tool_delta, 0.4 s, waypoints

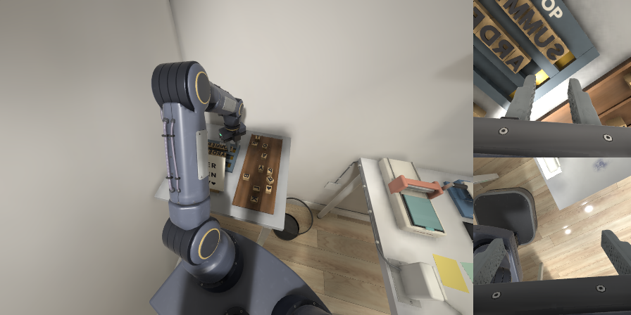R 530 249 -60, 0 100 0, 81 0 -59, 110. L -18 612 543, 0 100 0, 86 0 52, 36. Base. Head 36 52. Camera 1483, 0 79 62, 100 0 0

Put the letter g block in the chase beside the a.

R500501500 L494520500500500535500 B500500499 E499500
